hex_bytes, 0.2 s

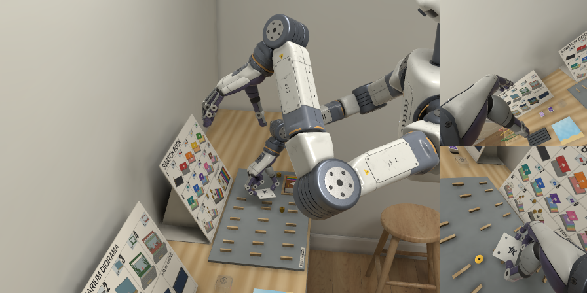R 131 954 1660, 16 98 -12, -95 12 -30, 33, tips 14 13 113, 16 78 112, 7 45 63, -10 43 56, -22 42 51. L 26 466 1132, 0 100 0, 98 0 -19, 96, tips 15 12 123, 21 -106 124, 4 -106 125, -13 -107 122, -28 -104 102. Base. Camera 1015, -1 42 91, 100 2 0

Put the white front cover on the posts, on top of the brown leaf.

7416A87C37F67F0921CF9800800800800800800800800800800800800800800800800800800800800800000800800800800800800800800800800800800800800800800800800
